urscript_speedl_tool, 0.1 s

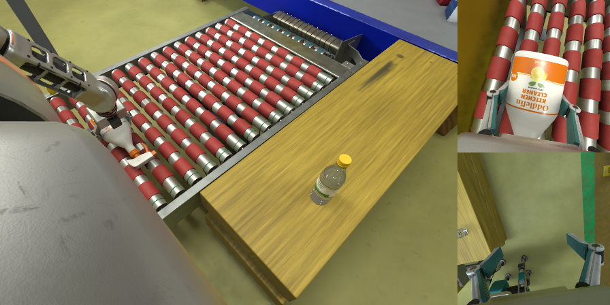R 636 311 -75, 0 100 0, 67 0 -75, 144. L -423 700 603, -28 91 31, 74 0 67, 101. Camera 724, 0 82 58, 100 0 0

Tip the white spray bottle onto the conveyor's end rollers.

speedl(in_tool([0.000, 0.000, 0.000, 0.00, 0.00, 0.00]), a=5) # right
rq_move(0) # right
speedl(in_tool([0.000, 0.000, 0.000, 0.00, 0.00, 0.00]), a=5) # left
rq_move(96) # left
